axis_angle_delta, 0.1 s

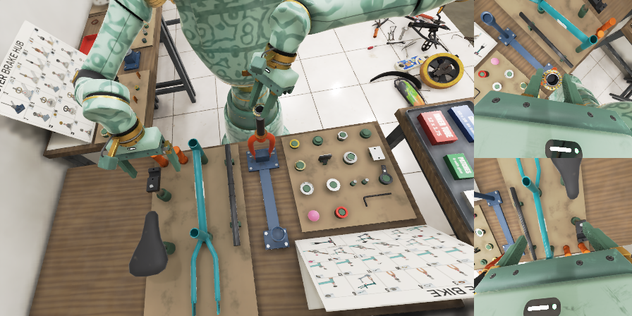R 503 -292 293, 26 0 -97, 1 -100 0, 110. L 384 0 326, 25 -39 -88, -84 -54 0, 39. Base. Camera 746 -36 787, -44 -7 -90, 10 99 -13

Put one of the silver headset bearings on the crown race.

right position: 0.0 0.0 0.0
left position: -0.1 0.2 -0.2; rotation: -0.85 -0.52 0.00 7.1; gripper: 2.9
